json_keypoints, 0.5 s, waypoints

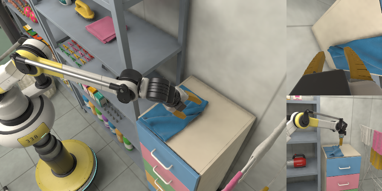R 688 559 1133, 14 56 -82, -19 -79 -58, 67. Camera 1016 84 1927, -51 37 -78, 67 74 -8
{"arm": {"points": [671.5, 491.6, 1231.2, 696.4, 593.5, 1158.4, 679.5, 524.1, 1107.9]}}

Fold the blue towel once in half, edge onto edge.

{"arm": {"points": [669.5, 499.0, 1224.1, 710.8, 595.1, 1152.4, 666.0, 544.4, 1105.8]}}
